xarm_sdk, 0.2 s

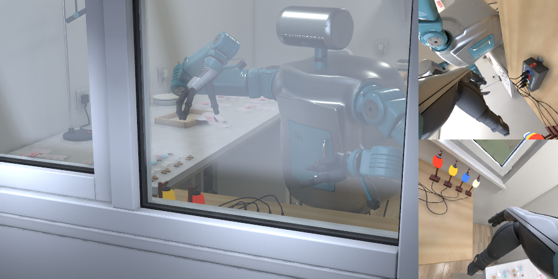R 421 -202 259, 0 0 -100, 100 0 0, 96, tips 15 -12 123, 21 106 124, 4 106 125. L 441 320 201, 63 -71 -32, 73 68 -5, 72, tips 15 12 123, 15 -106 124, 6 -44 74. Camera 1492 1546 703, -52 -82 -25, -84 54 -1
right.set_servo_cartesian([420.5, -201.8, 258.5, -180.0, 0.0, 90.0])
right.set_gripper_position(850)
right.move_thumb(15.0, -11.9, 123.1)
right.move_index(21.2, 105.6, 124.3)
right.move_middle(4.0, 106.1, 125.3)
left.set_servo_cartesian([440.7, 320.1, 201.1, -171.9, 71.2, 140.5])
left.set_gripper_position(638)
left.move_thumb(15.2, 12.2, 123.0)
left.move_index(15.1, -106.0, 123.5)
left.move_middle(6.4, -43.7, 73.8)

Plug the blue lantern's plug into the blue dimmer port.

finish()
